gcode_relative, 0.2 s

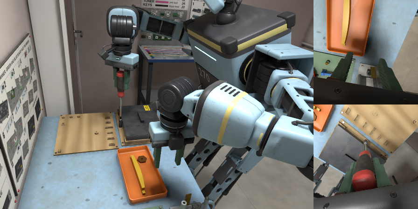R 466 -19 1040, -1 0 -100, 76 -65 -1, 29. L 393 317 959, 0 0 -100, -100 2 0, 51. Base. Camera 599 758 1399, -30 -82 -48, -95 29 9

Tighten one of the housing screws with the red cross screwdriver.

T1 G91 G1 X-1.0 Y1.4 Z0.0 A0.6 B0.1 C-25.2 S0.1
